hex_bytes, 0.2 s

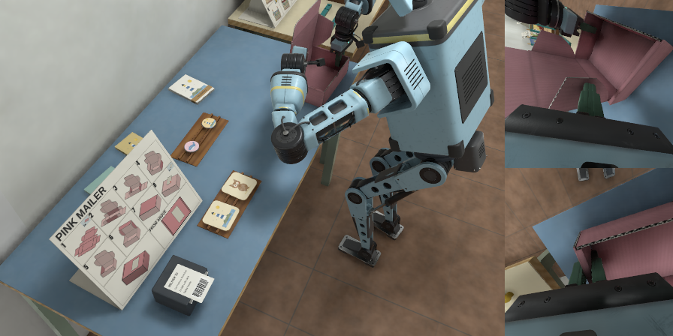R 355 1200 1567, 0 100 1, -57 0 -82, 10. L 178 1068 1392, 23 57 79, -17 82 -55, 0. Base. Camera 2041, 0 77 64, 100 0 0

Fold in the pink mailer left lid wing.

800800800800800800FFD7B57BA8457F37797A4FF8800800800
